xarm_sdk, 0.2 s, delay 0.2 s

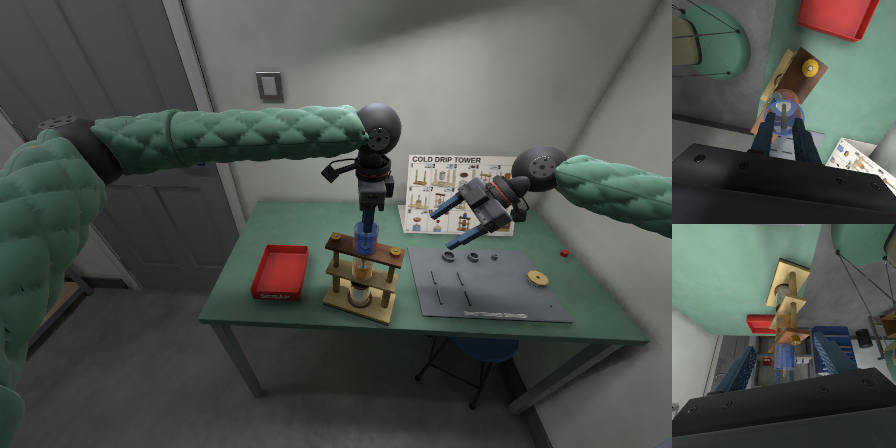R 564 -314 296, 10 67 -74, -99 -3 -16, 81. L 587 -138 314, 0 0 -100, 99 -15 0, 26. Base. Camera 147 -16 685, 76 -9 -64, -12 -99 0
right.set_servo_cartesian([563.7, -314.2, 296.2, -168.1, 41.0, -80.4])
right.set_gripper_position(624)
left.set_servo_cartesian([587.0, -137.7, 314.1, -179.9, 0.2, 81.2])
left.set_gripper_position(198)
base.move(0.0, 0.0, 0.0)

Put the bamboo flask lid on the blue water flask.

right.set_servo_cartesian([564.8, -324.1, 291.7, -169.2, 40.2, -82.6])
left.set_servo_cartesian([587.1, -137.5, 324.9, -179.9, 0.2, 81.2])
